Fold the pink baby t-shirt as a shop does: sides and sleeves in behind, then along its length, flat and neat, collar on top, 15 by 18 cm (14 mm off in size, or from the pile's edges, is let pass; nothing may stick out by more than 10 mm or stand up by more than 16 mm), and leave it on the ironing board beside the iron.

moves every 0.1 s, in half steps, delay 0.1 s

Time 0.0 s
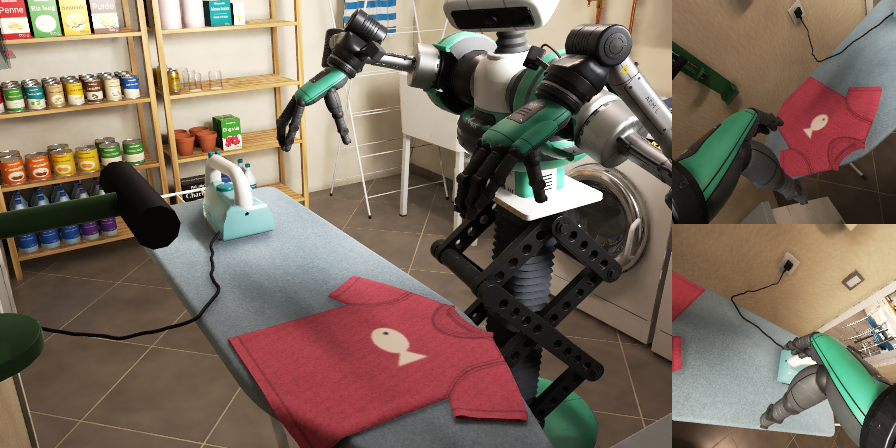C523 R489575526501600500404501470096t515488623i521606624m504606625r487607622l472604602e503544618 L553571437499600500596501529096t515512623i521394624m504394625r487393622l472396602e636581458

hold
E510499
E534496
E567491
E599487
E620485
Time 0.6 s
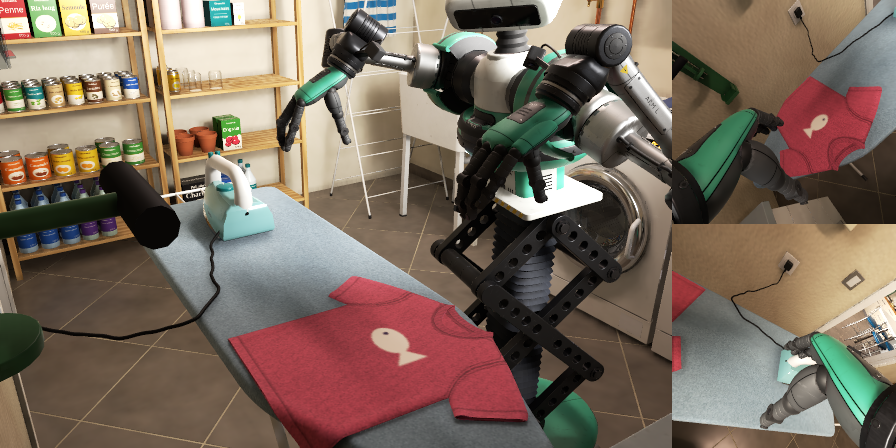C523 R489575526501600500404501470096t515488623i521606624m504606625r487607622l472604602e503544618 L553571437499600500596501529096t515512623i521394624m504394625r487393622l472396602e636581458

E625484
E613486
E586489
hold
hold
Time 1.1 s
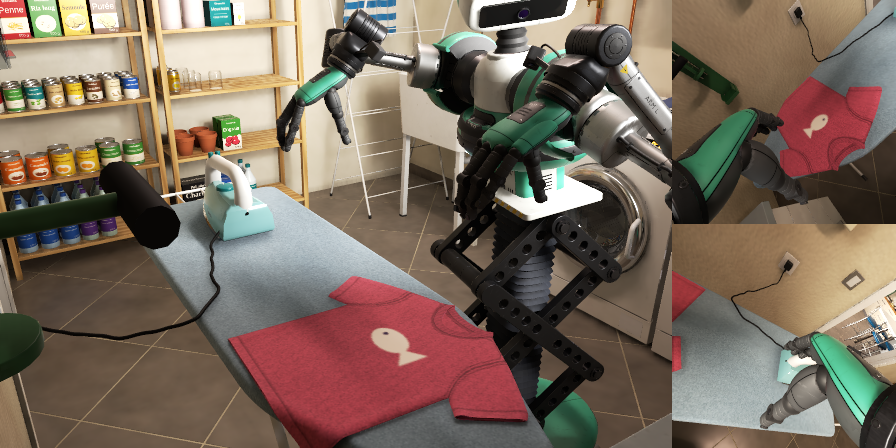C523 R489575526501600500404501470096t515488623i521606624m504606625r487607622l472604602e503544618 L553571437499600500596501529096t515512623i521394624m504394625r487393622l472396602e636581458

hold
hold
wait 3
E497501
E481504
E454510
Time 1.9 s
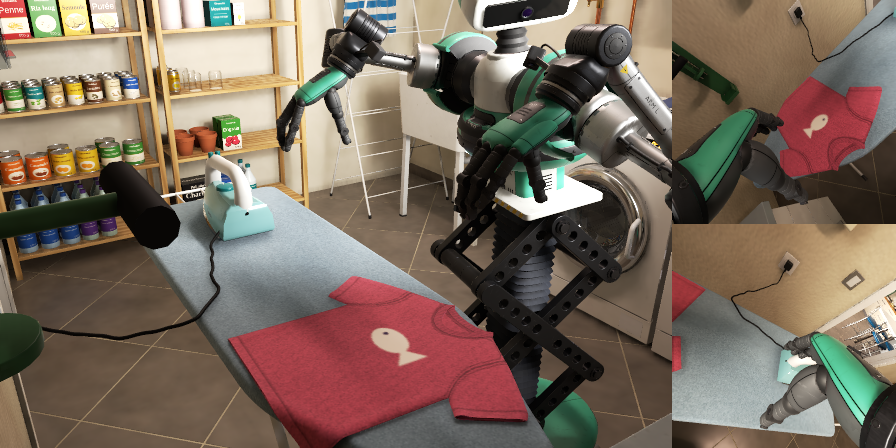C523 R489575526501600500404501470096t515488623i521606624m504606625r487607622l472604602e503544618 L553571437499600500596501529096t515512623i521394624m504394625r487393622l472396602e636581458

E420518
E389525
E366530
E352533
E350533
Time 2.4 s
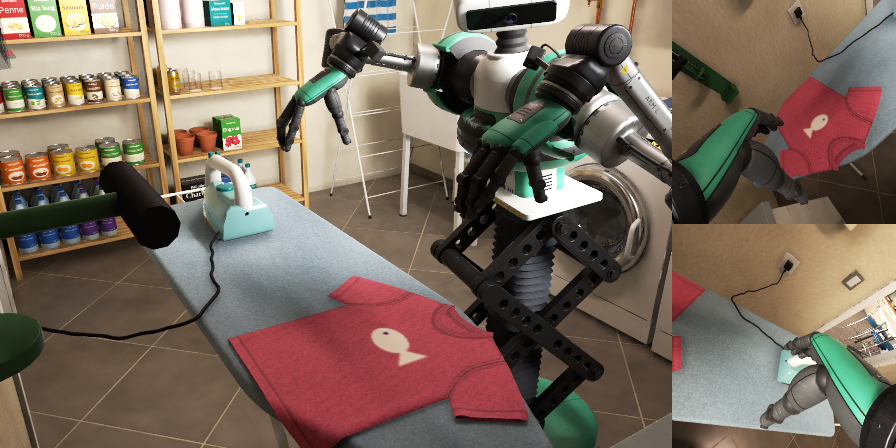C523 R489575526501600500404501470096t515488623i521606624m504606625r487607622l472604602e503544618 L553571437499600500596501529096t515512623i521394624m504394625r487393622l472396602e636581458

E358531
E378527
E406521
E441513
hold
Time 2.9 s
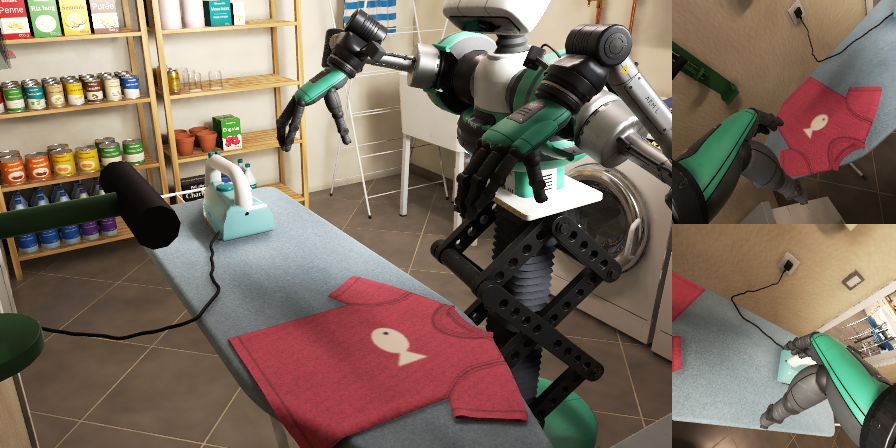C523 R489575526501600500404501470096t515488623i521606624m504606625r487607622l472604602e503544618 L553571437499600500596501529096t515512623i521394624m504394625r487393622l472396602e636581458

hold
hold
hold
hold
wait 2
B501505503
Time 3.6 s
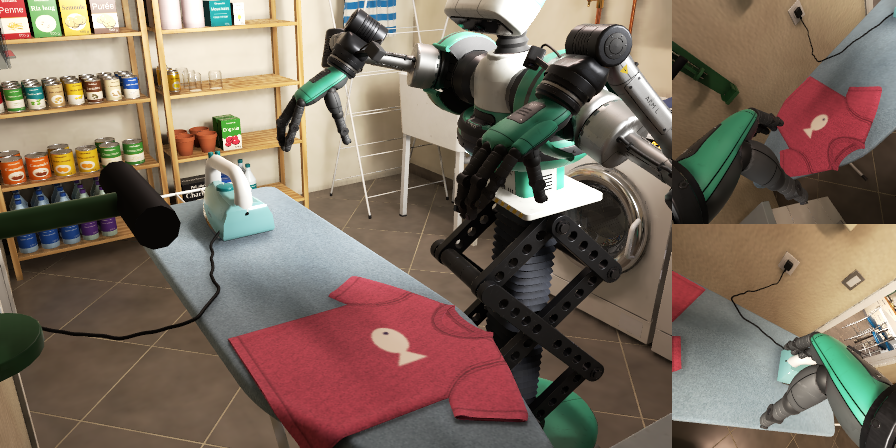C523 R489575526501600500404501470096t515488623i521606624m504606625r487607622l472604602e503544618 L553571437499600500596501529096t515512623i521394624m504394625r487393622l472396602e636581458

B502514510
B503526517
B504537524
B506545529
B506550533
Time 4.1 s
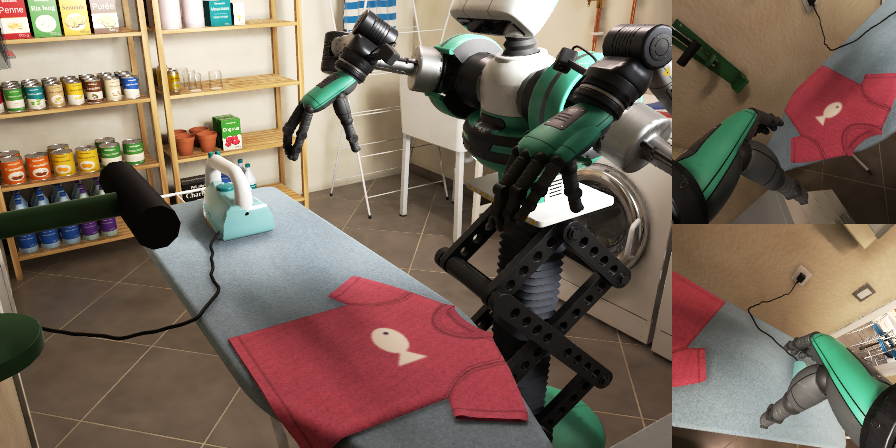C523 R495575507501600500406501465096t515488623i521606624m504606625r487607622l472604602e503544603 L564571422499600499594501535096t515512623i521394624m504394625r487393622l472396602e643581449

B506553535
L501498503 B506553535
B506550533
B505544529
B504535523
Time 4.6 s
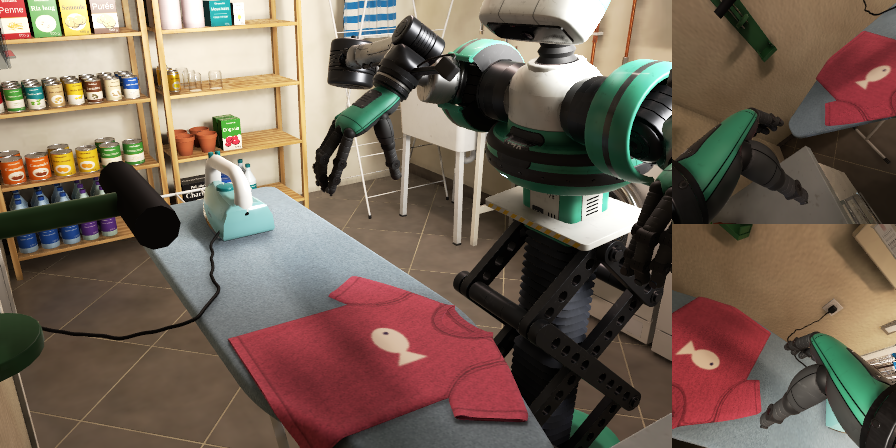C523 R511575466501600500412501453096t515488623i521606624m504606625r487607622l472604602e507544563 L590572391499600500589501546096t515512623i521394624m504394625r487393622l472396602e665581428

B503524516
B502512508
hold
R496498509
hold
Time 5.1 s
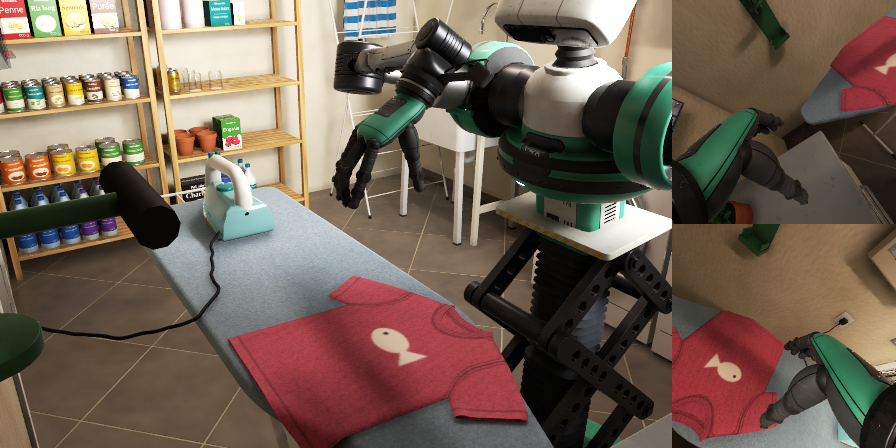C523 R516575455501600500413501450096t515488623i521606624m504606625r487607622l472604602e510544547 L598571382499600500587501550096t515512623i521394624m504394625r487393622l472396602e674581421

hold
hold
hold
hold
hold
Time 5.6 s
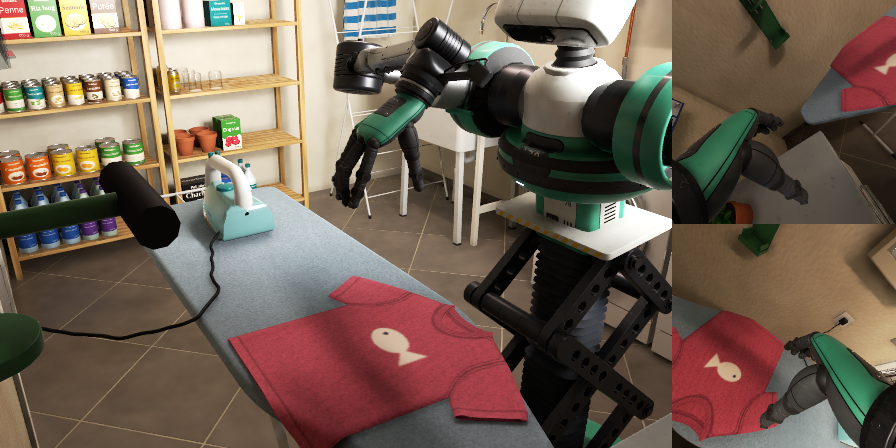C523 R516575455501600500413501450096t515488623i521606624m504606625r487607622l472604602e510544548 L598572382499600500587501550096t515512623i521394624m504394625r487393622l472396602e674581421

R502500501498500499500
R508506496497500493500
R517512493495500487500e498506503
R528520488492500477500e495512507
R541526487486500468500e494514508
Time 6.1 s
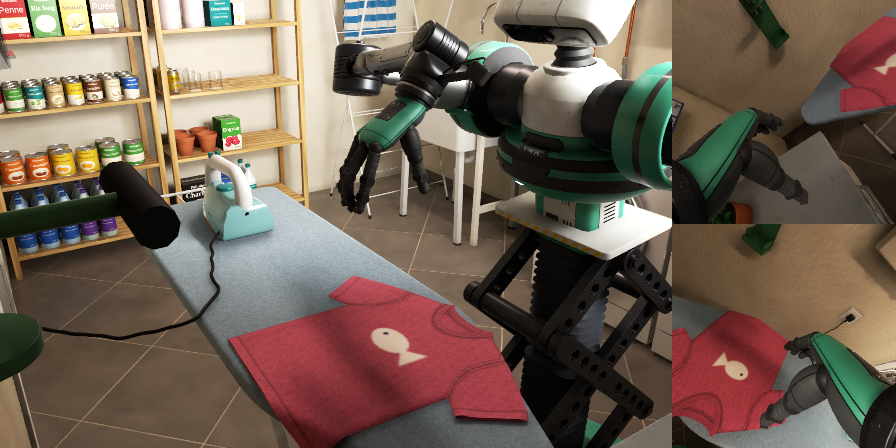C523 R519577454508600497414506450096t515488623i521606624m504606625r487607622l472604602e509545548 L598571382499600500587501550096t515512623i521394624m504394625r487393622l472396602e674580421

R552528485484502457500e492522511
R563526484481504447500e490526517
R574522482479508436500e490532517
R584512481479512426500e489536522
R590498483480518414500e490540525
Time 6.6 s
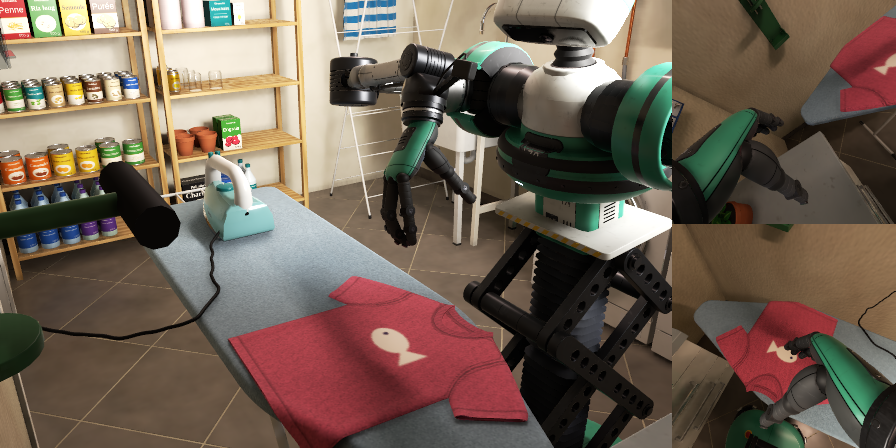C523 R538583449552583481422538450096t515488623i521606624m504606625r487607622l472604602e507551551 L598571382499600500587501550096t515512623i521394624m504394625r487393622l472396602e674581421

R588480487482524404500e490542527
R578462487486530395500e491546533
R563444488492536384500e493550534
R538430488498540376500e496550537
R513418485503542372500e498548533
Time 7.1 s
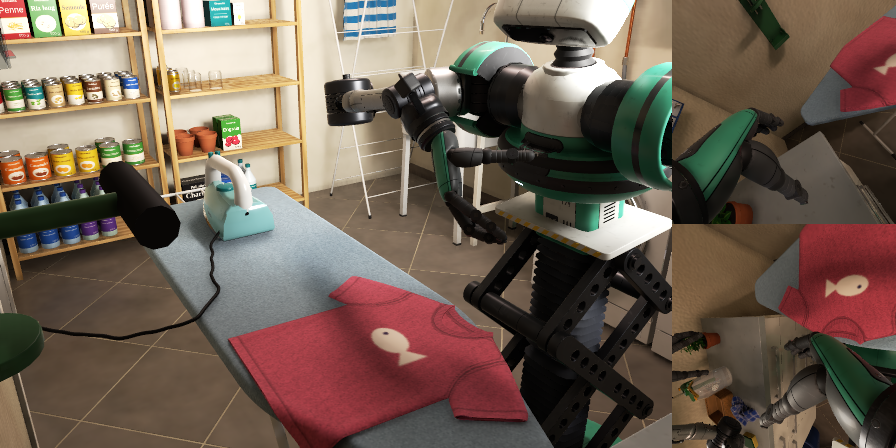C523 R560571444588506453472587459096t515488623i521606624m504606625r487607622l472604602e505562558 L598571382499600500587501550096t515512623i521394624m504394625r487393622l472396602e674581421

R488408479508542371500e500538524
R470408474514540370500e502530514
R452414471517538370500e503524507
R435430474518536368500e503520502
R420460478522534366500
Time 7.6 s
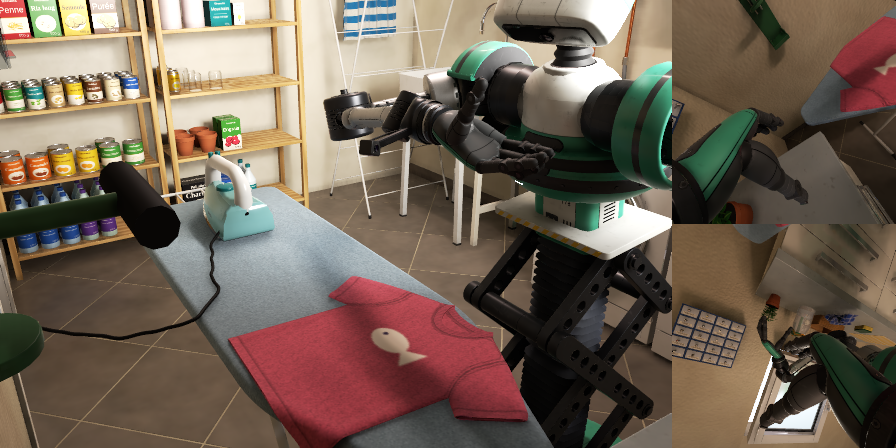C523 R550545436522439424562569463096t515488623i521606624m504606625r487607622l472604602e505571563 L598571382499600500587501550096t515512623i521394624m504394625r487393622l472396602e674580421

R411488483525532365500
R409518490526532366500
R414546497527532369500e503518502
R423570504527534372500e503516502
R439590513526536376500e504516501
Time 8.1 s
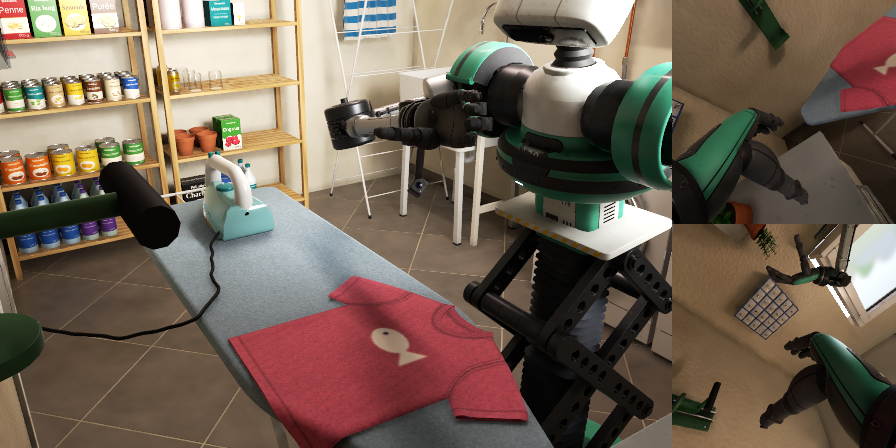C523 R524551433442488419581480445096t515488623i521606624m504606625r487607622l472604602e506575564 L598571382499600500587501550096t515512623i521394624m504394625r487393622l472396602e674581421

R457602523528538385500e504516501
R474608533529538393500e504516501
R490608542530540403500e503512500
R502604548531542412500e503510500
R513596554531540422500e503508500
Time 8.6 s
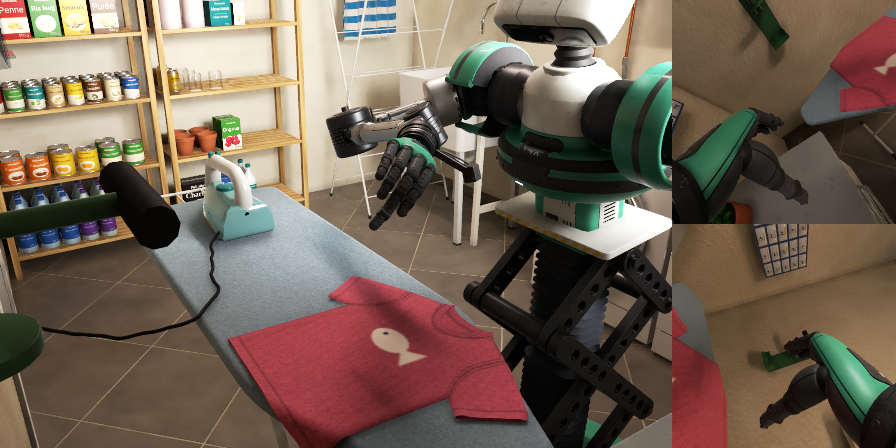C523 R516582442447568449513448416096t515488623i521606624m504606625r487607622l472604602e507580565 L598571382499600500587501550096t515512623i521394624m504394625r487393622l472396602e674581421

R521584557530538433500e502508501
R524574559529536442500e503508500
R527562556529534452500e501506498
R526550553528530461500e502504497
R525538545522524469500e501504498
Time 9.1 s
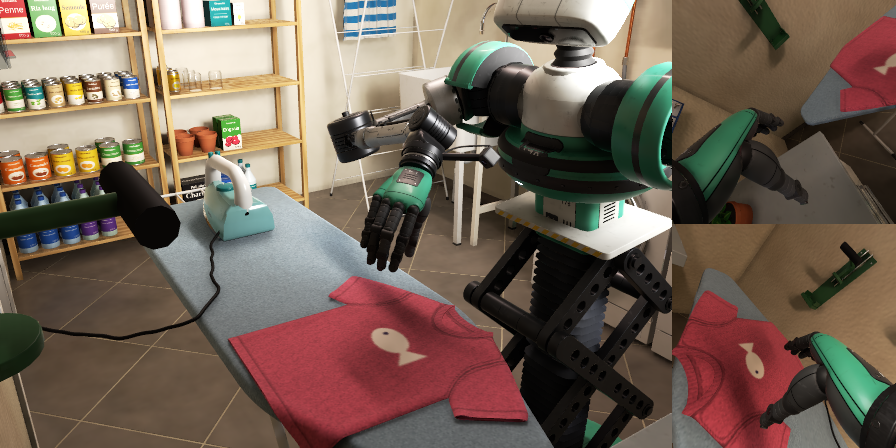C523 R523604458483597484461479410096t515488623i521606624m504606625r487607622l472604602e507582565 L598571382499600500587501550096t515512623i521394624m504394625r487393622l472396602e674580421

R521528537519520477500e500500497
R515522530516514482500
R511512520511510488500
R506506512506506495500
hold
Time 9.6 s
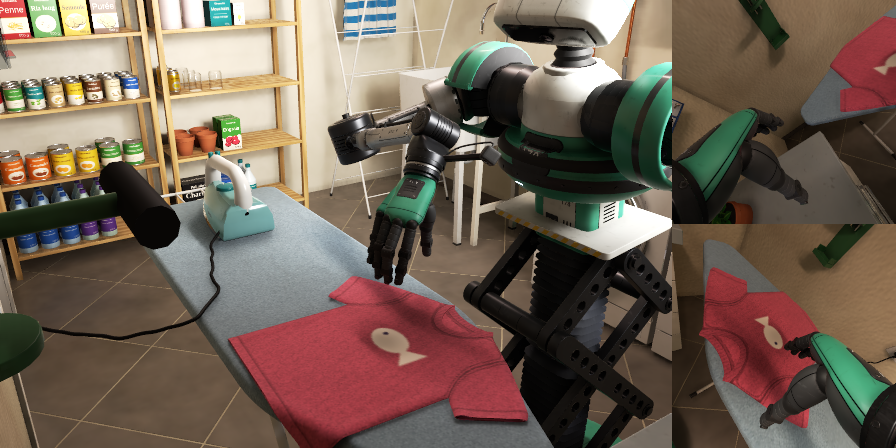C523 R528610467500600499446499416096t515488623i521606624m504606625r487607622l472604602e508583565 L598571382499600500587501550096t515512623i521394624m504394625r487393622l472396602e674581421

hold
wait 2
R500502500t500501500i500499500m500499500r500499500l500499500 L480512518500506500500t500499500i500501500m500501500r500501500l500501500
R500504500t500505501i500498501r500496500l500497502 L459522537500512500500t500496501i500502501r500506500l500504502
R500506500t500518504i500490503m500492501 L452528544500514500500t500482504i500510503m500508501r500506500
R499506502t500504501i500495501m500497500r500498500l500499500 L454530544500514500500t500493501i500507501m500505500r500503500l500501501
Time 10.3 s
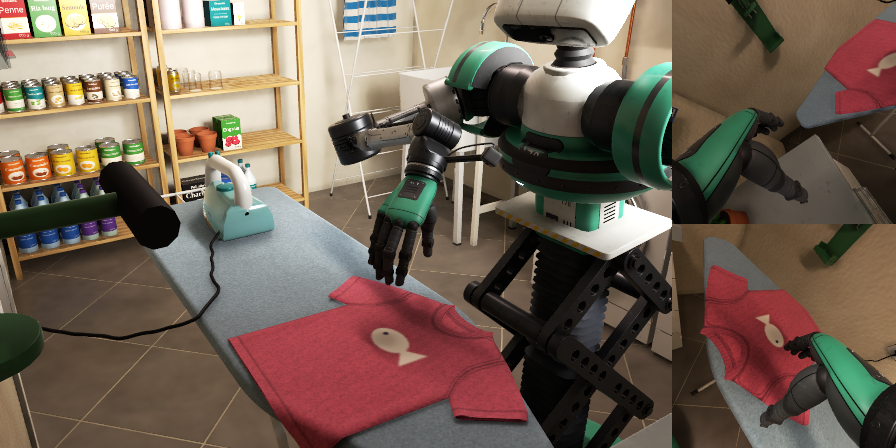C523 R528611467500600500446500416096t515490623i521604625m504606625r488605622l472603603e508584565 L594574386499600500589501546096t515510623i521396625m504394625r488395622l472397603e674581421

R500506500i500497500m500496500r500497500l500497501 L455530542500514500500i500505500m500504500r500504500
R500506500t500500499m500501500r500495500l500497502 L455530542500514500500t500502499i500502499m500504500r500505500l500502501
R500508500t500499499i500506498m500499499r500498500l500498501 L457532540502512501500t500499499i500501498m500504500r500505500
R500510500t500503499i500501498m500496499r500495500l500498501 L456534538502512501500t500497500i500501498m500504500r500505500l500505502
R500510500t500503500i500497498m500495500r500495500l500497501 L457534536500512500500t500497500i500502498m500504500r500505500l500506503
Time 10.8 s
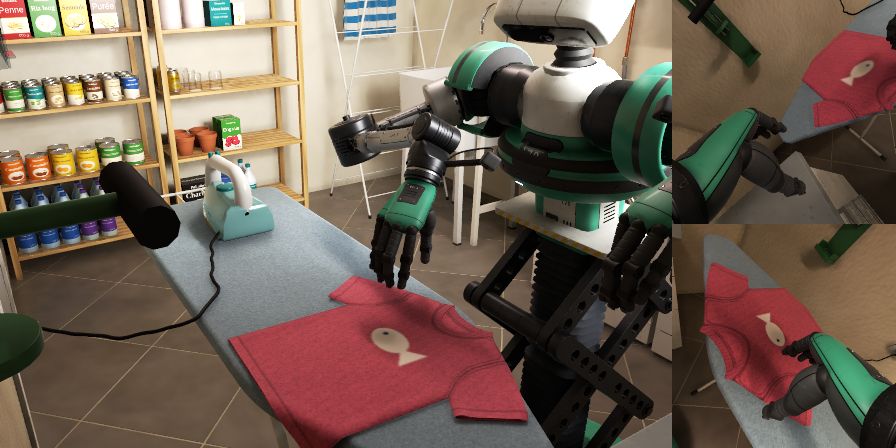C523 R528612467500600500446500416086t515497625i521596627m504601625r488599622l472598606e508584566 L581582397500600500594500535082t515502625i521407628m504403626r488403622l472401605e673580420

R500510500t500505500i500494499m500494501 L459534537500512500500t500496500i500499499m500504500r500505500
R500510500t500506500i500498499m500494500r500495500l500498501 L460534535502512501500i500503500m500505500r500505500l501506502e499478492
R500510500i500496500m500493500r500495500l500495502 L460536535502512501500t500497500i500503500m500505500r500505500l501503501e497478490
R500510500t500505500i500496500r500495500l500494502 L461536534500510500500t500496500i500503500m500505500r500505500l500504501
R500510500t500505500i500495500m500495500r500495500l500492501 L462536532499510502500i500503500m500505500r500505500l500506501
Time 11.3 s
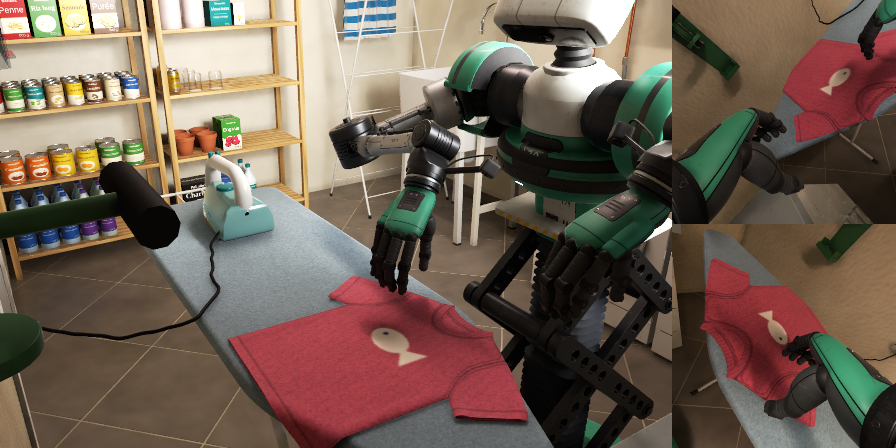C523 R528615467500600500446500416072t515504624i521591625m504592625r488592622l472593608e508586566 L570592407501600500597499524072t515496625i521410626m504410626r488411621l473409608e671575417

R500510500t500505500i500495500m500495500r500495500 L464540533502510501500t500497500i500503500m500505500r500504500
R500508500t500504500i500495500m500495500r500495500l500495500 L464540533502510501500t500497500i500503500m500505500r500505500l500506500
R500508500t500504500i500495500m500495500r500495500l500496500 L464542531499510502500t500497500i500503500m500505500l500503500
R502510501t500504500i500495500m500495500r500495500l500495500 L465542529499510502500t500494500i500506500m500505500r500505500l500504500
R502510501t500504500i500495500m500495500r500495500l500496500 L465544529502508501500t500496500i500504500m500505500
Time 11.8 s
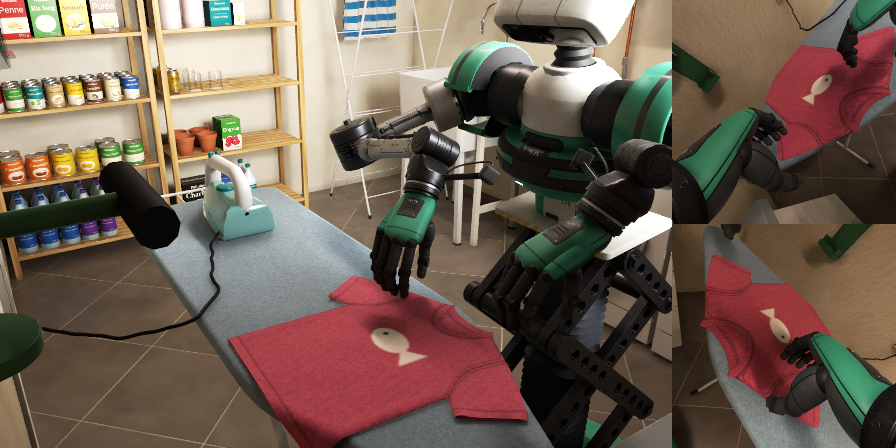C523 R528618467500600500446500416058t515510624i521583625m504584625r488584622l472583609e509587566 L560603415501600500599499514061t515492625i521415626m504417626r488419622l473417609e667567413

R500508500t500504500i500495500m500495500r500495500l500495500 L466544527502508501500t500494500i500504500m500505500r500505500l500504500
R500508500t500504500i500495500m500495500r500495500 L468546528499508502500i500505500m500505500l500503500
R500506500500498500500t500504500i500495500m500495500r500495500l500496500 L469546527499508502500t500496500m500505500r500505500l500504500
R500504500t500504500i500495500m500495500r500495500 L470548525502508501500t500496500i500505500l500504500
R500504500t500504500 L469544522502508501500t500496500i500505500
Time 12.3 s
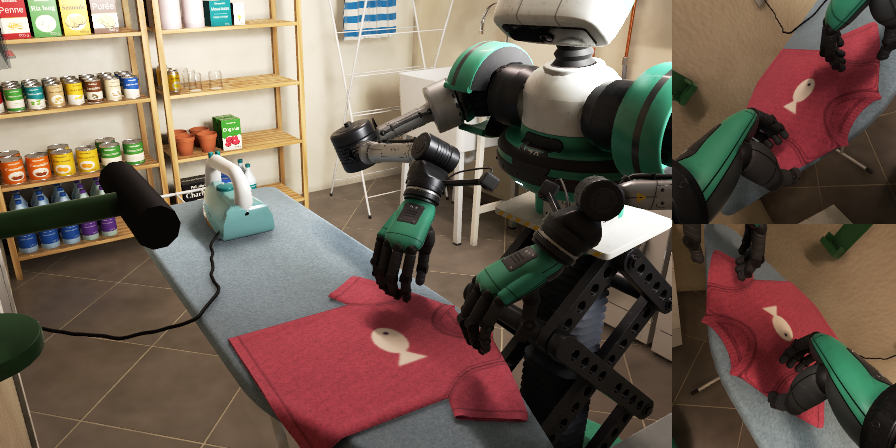C523 R528620467500600500446500416044t515517624i521575625m504576625r488576622l472576609e509588567 L550615423501600500600499506046t515484625i521423626m504425626r488425622l473423609e657555408

Rt500502500m500499500 L482528514t500498500i500502500l500501500e469486492
Rt500509498i500495499m500497499 L494508505t500492499i500505499m500503499
Rt500502500i500499500m500499500 Lt500498500i500501500m500501500
Ri500501500 Lt500499500
hold
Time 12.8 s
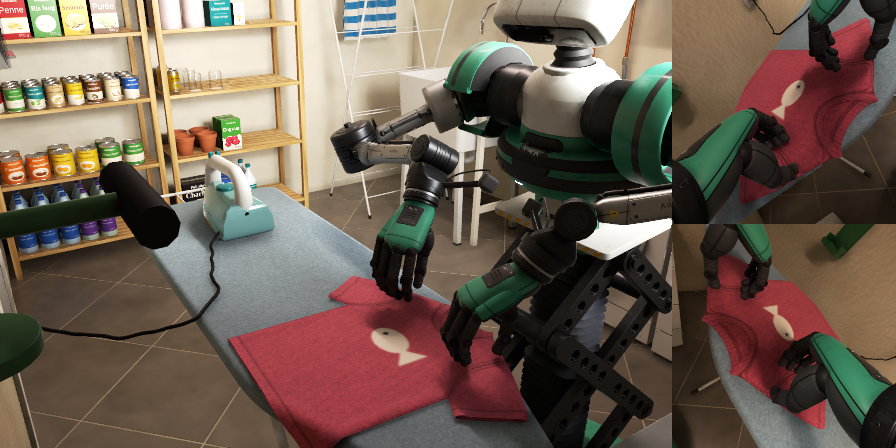C523 R528621467500600500447500415031t515524623i521569625m504571625r488573622l472575609e509588567 L546621426500600500600500503034t515477624i521429625m504429625r488427622l472425609e649550406

Rm500501500
L500500497
L500498497
hold
hold
hold
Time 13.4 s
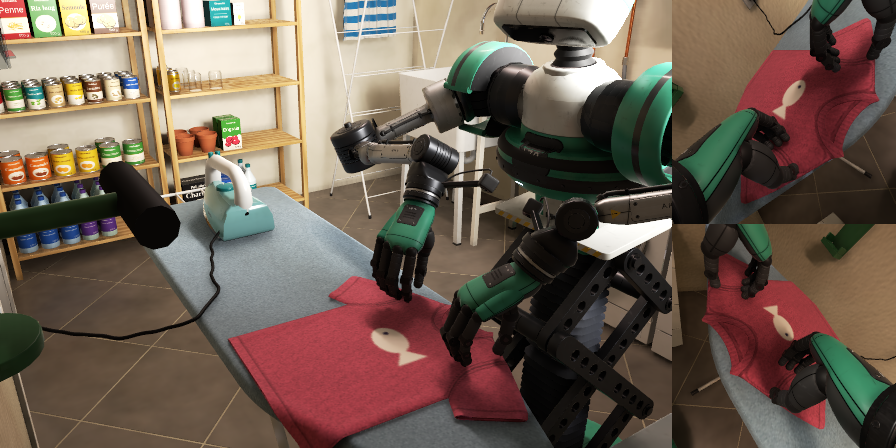C523 R528621467500600500447500415036t515522624i521572625m504573625r488573622l472575609e509588567 L546621426500600500600500503036t515479624i521428626m504428626r488427622l472425609e650550406

L501500498
L505498493498498499500
L509498484497496500500
L513496475496494499500e521508505
L519496467496492499500e526508509
L524496463496490499500e531516512
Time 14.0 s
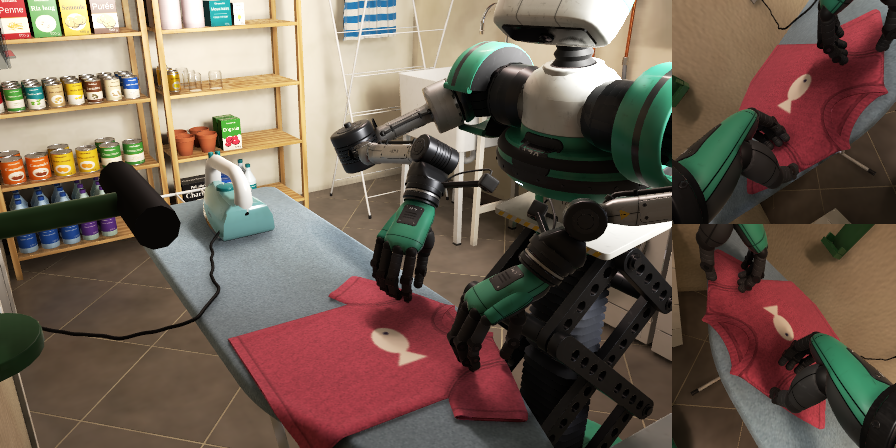C523 R528621467500600500447500415036t515522624i521572625m504573625r488573622l472575609e509588567 L548621421500600498600500506036t515479624i521428626m504428626r488427622l472425609e652552407

L525498464496490499500e533526509
L523500467497490498500
L521502473498492499500
L517504483501492498500e525546510
L509504494e513534506
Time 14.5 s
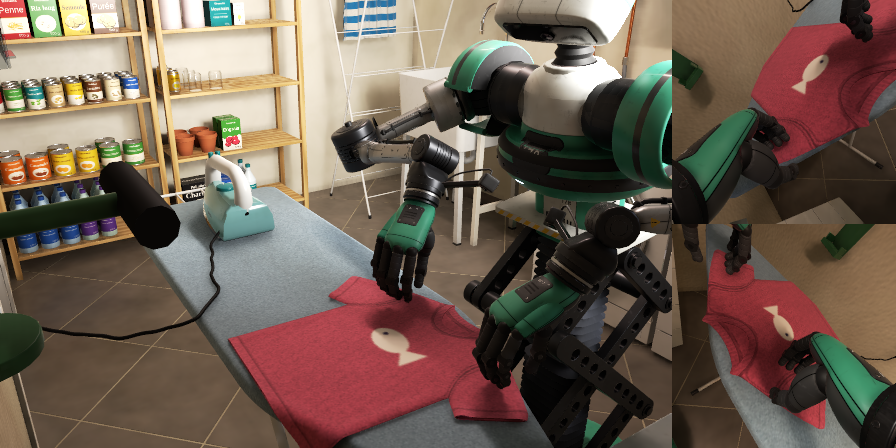C523 R528621467500600500447500415036t515522624i521572625m504573625r488573622l472575609e510588567 L555621413501600496599499515036t515479624i521428626m504428626r488427622l472425609e661559410

Re498496499 L500506507503500500500e504560508
L490504517504504501500e497570508
L480504532504508501500e482576504
L474506540504512501500
L473498537502512501500
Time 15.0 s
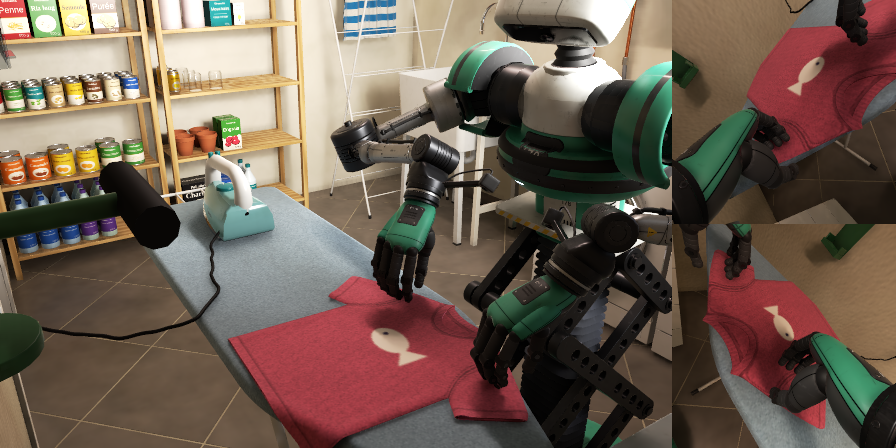C523 R529621467500600500447500415036t515522624i521572625m504573625r488572622l472575609e509588567 L553622417501600499599499513036t515479624i521428626m504428626r488427622l472425609e662574411

L476496534502510501500e474534499
L477494533500510503500e474524499
L481496526500510503500e478520499
L487496518e486514500
L493498510500502500500e491506499
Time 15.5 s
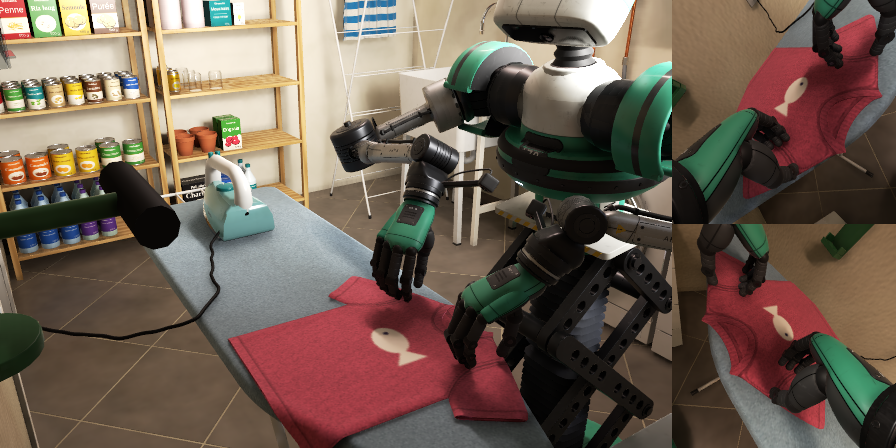C523 R528621467500600500447500415036t515522624i521572625m504573625r488572622l472575609e509588567 L547621425500600500600500503036t515479624i521428626m504428626r488427622l472425609e654584411

L498498503500502500500e497500500
hold
hold
hold
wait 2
R500502500 L500502500
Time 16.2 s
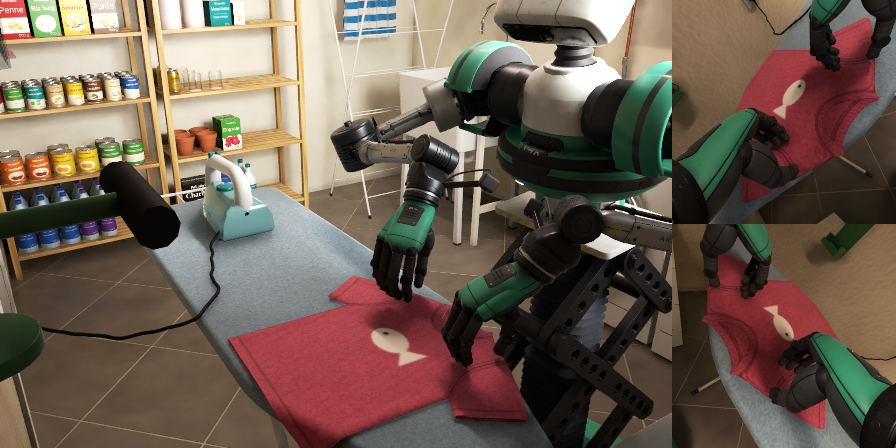C523 R528621467500600500447500415036t515522624i521572625m504573625r488572622l472575609e509588567 L546621426500600500600500502036t515479624i521428626m504428626r488427622l472425609e653584411

R498506499 L502504501
R497510498 L502508501
R497510498 L500508500
R500510497 L499510502
R500510497 L499510502
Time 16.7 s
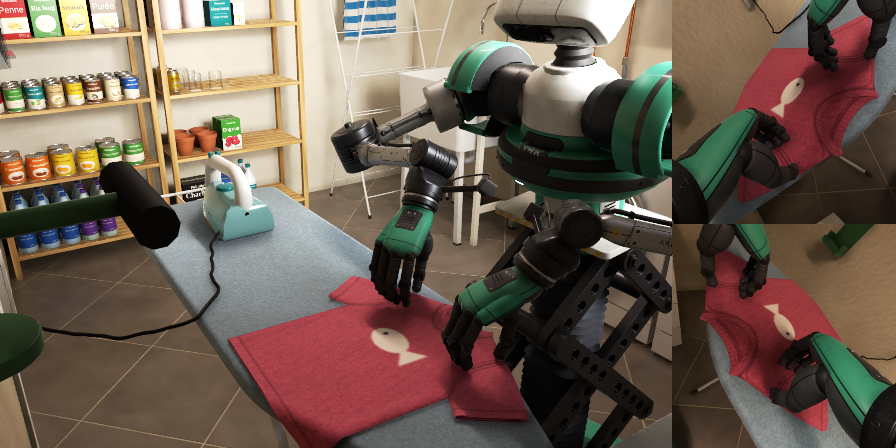C523 R528623467500600500447500415036t515522624i521572625m504573625r488572622l472575609e510588567 L546623426500600500600500502036t515479624i521428626m504428626r488427622l472425609e654585412

R498510499501502498500 L500510500m500499500
R502496501500500500500 L500498500
R502492501 L503498500i501499500
R500496500500500500500
R500500500 L500500500
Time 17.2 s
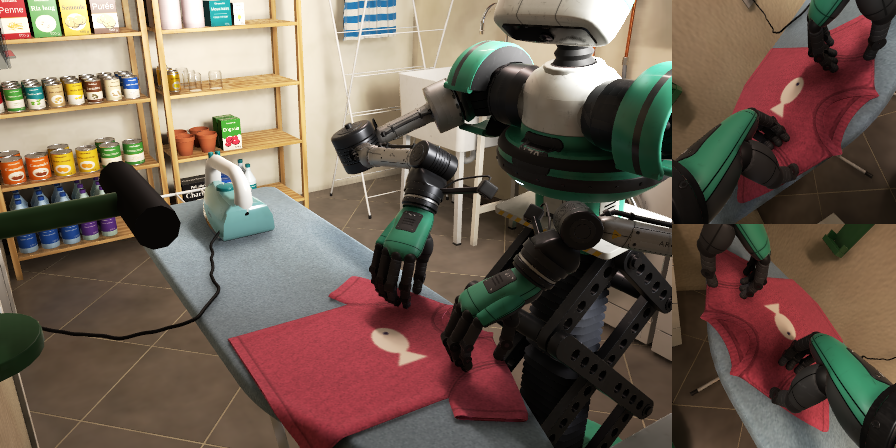C523 R528624467500600500447500415036t515522624i521572625m504573625r488572622l472575609e510589567 L546623426500600500600500502036t515479625i521428626m504428625r488427622l472425609e654585412

hold
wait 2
R500502500 L500502500m499499500
R500504500 L500504500i499500500
R500506500
R500506500
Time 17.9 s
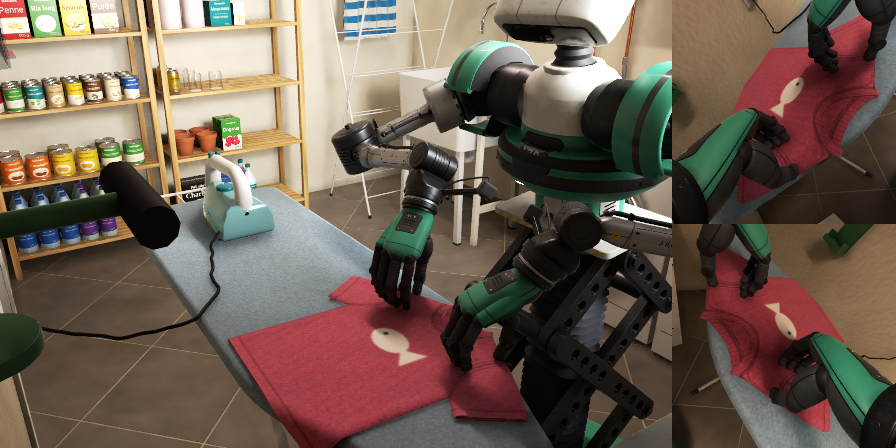C523 R528624467500600500446500416036t515522624i521572625m504573625r488572622l472575609e510589567 L546623426500600500600500502036t515479625i521428625m504428625r488427622l472425609e654585412

R500506500 L501504498
R500506500 L501506498
R500506500
Li500499500m501498501
Ri501501500
Li501499500
Rt500499500
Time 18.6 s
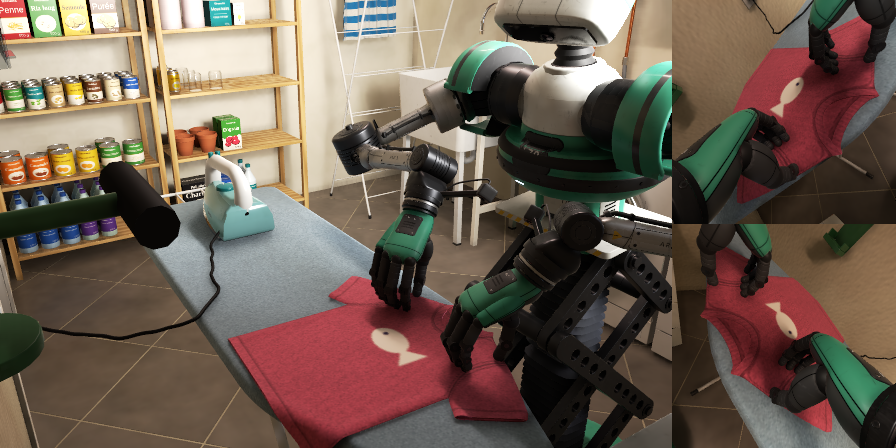C523 R528625467500600500446500416036t515521624i521572625m504573625r488572622l472575609e510589567 L546624426499600500600501502036t515479625i521428625m504428625r488427622l472425609e654585412

Rm499499500
hold
Rm500499501 Lt499499500
Ri500501501
hold
Lm499498501
Li499500501
Rt500501500i500498500m500499500r500496500l500496500 Lt500498499m500499500r500503500l500503500
Rt500506499i500496499m500497499r500493500l500493500 Lt500492499i500503500m500502500r500505500l500506500
Rt501511498i500493499m500496499 Lt501487497i500506498m500504499r500505500
Rt501511498 Lt501488498
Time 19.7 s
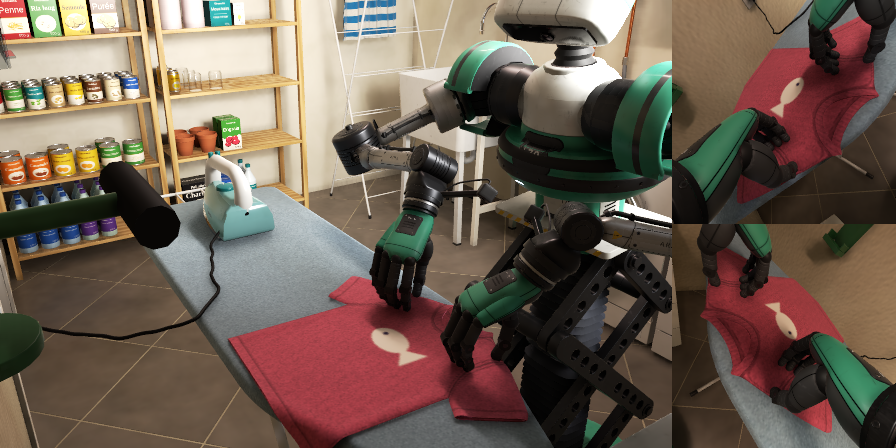C523 R528625466500600499446499416032t515524624i521570625m504571625r488567622l472569609e510589567 L546623426499600500600501502030t515474624i521429626m504429625r488431622l472429609e654585412

Rt501513497i500492498m500495499r500498500l500498500 Lt501489497i500507498m500504499r500503500l500502500
Rt501510498i500491498m500495499r500497500l500497500 Lm500503500l500502500
Rt501509498i500491498m500495499r500497500l500497500 Lt501490497i500508499m500505500r500502500l500502500
Rt500504499r500497500l501497500 Lt500493498r500502500l500502500
Rt499499501i500497500r500497500l501497500 Lt500497500r500502500l500502500
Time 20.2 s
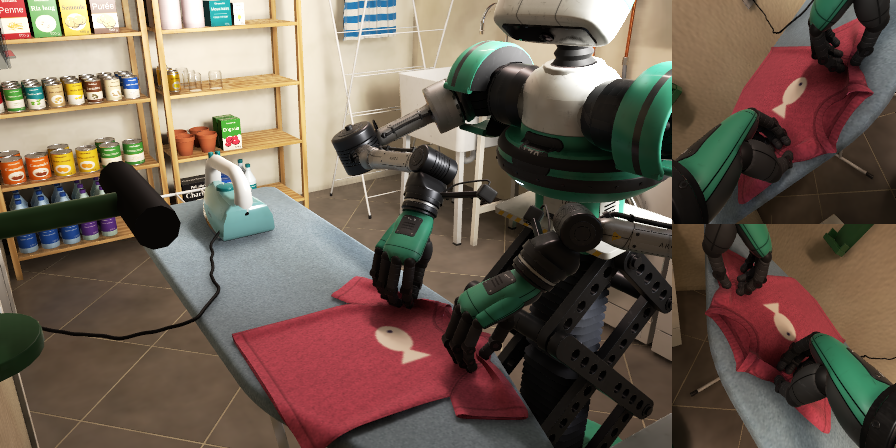C523 R528625466500600500446500416006t517541620i521560623m504564624r488562622l472565609e510589567 L546624426499600500600501502005t517457619i521439623m504435624r488435622l472433609e654585412

R500506503t499495502i500500501m500499501r500497500l500497500 L503506500t499503502i500501500r500503500l500503500
Rt499494502m500499501r500497500l500497500 Lt499506503i500499501r500503500l500503500
Rt499494502i500501501 Lt499507502i500498501r500503500l500503500
Lt500505502m500501501
R500506500t500496501i500502500m500500501r500502500l500502500 Lt500506502i500498501r500499500l500499500
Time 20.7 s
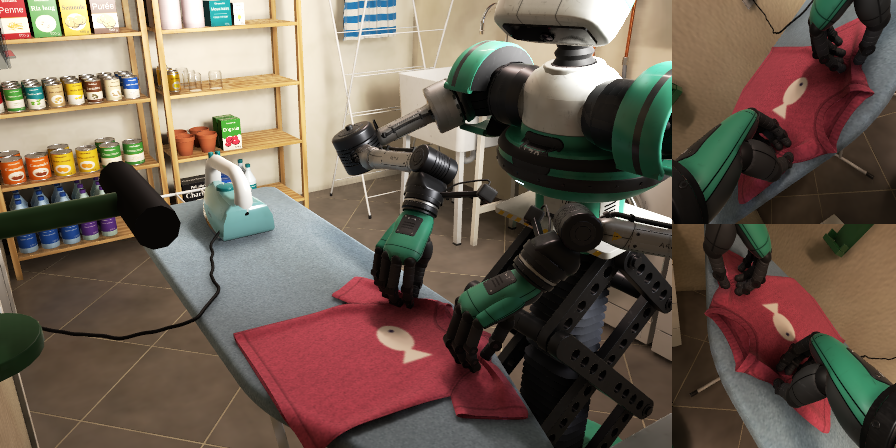C523 R528625466500600499446499416013t515534623i521560624m504564625r488559622l473561609e510589568 L546624426499600500600501502010t515462622i521439624m504435624r488439622l472437609e654585412

Rt500496502i500503501r500505500l500505500 Lt500506502i500496501m500499501r500497500l500497500
Ri500504501 Lt500500501i500498501m500500501r500501500l500501500
Rt500496501 Lt500494499i500501500m500501500r500502500
R500506503t500495501i500503501
Rt500500501i500501500r500496500l500496500 L500506500t501490497i500504499m500503499r500501500
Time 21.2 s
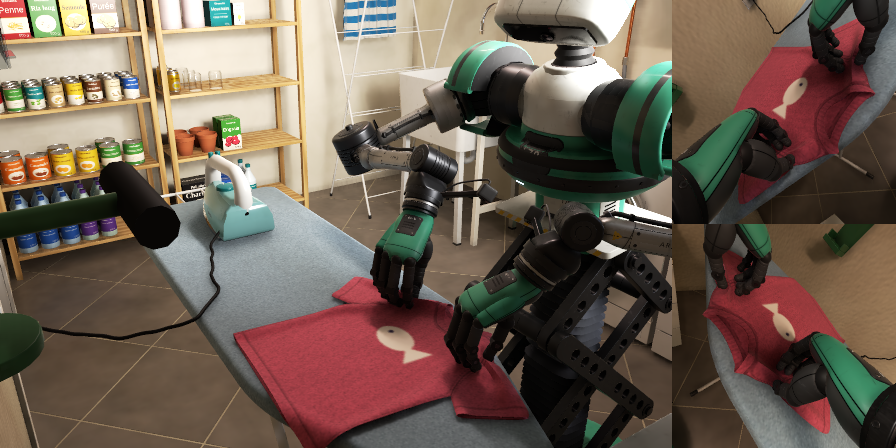C523 R528625466500600499446499416015t515533624i521562625m504564625r488563622l472566609e510589567 L546624426499600500600501502011t515463623i521438624m504435625r488440622l472438609e654585412

Rt500506499i500498500m500498500r500495500l500495500 Lr500501500l500501500
R500506500t501511497i500496499m500497499 Lt500496499
Rt501511497i500495499m500496499r500497500l500497500 Lt499500500i500502500r500501500
Rt501512496i499493498m500496499 L503506500t500496498i500504499m500503500
R500504503t501509497i499493498m500496499 Lt501493497i500506499m500504500r500501500l501501500
